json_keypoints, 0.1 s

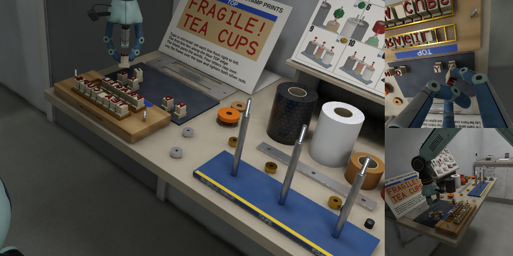R 469 96 88, -8 -11 -99, 60 79 -14, 27, tips 0 28 102, 15 7 147, -17 9 147. Base. Camera -232 -695 589, 66 50 -56, 66 -74 11
{"arm": {"points": [478.8, 109.3, 206.7, 454.8, 78.1, 91.0, 482.9, 114.6, 84.7], "thumb": [0.0, 28.3, 102.4], "index": [14.7, 7.2, 146.7], "middle": [-17.0, 8.9, 147.4]}, "base": [0.0, 0.0, 0.000]}

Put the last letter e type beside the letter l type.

{"arm": {"points": [435.6, 107.7, 204.2, 416.4, 72.2, 90.1, 423.8, 102.3, 83.9], "thumb": [0.0, 28.4, 102.3], "index": [4.2, 6.4, 142.4], "middle": [-7.1, 7.5, 143.6]}}
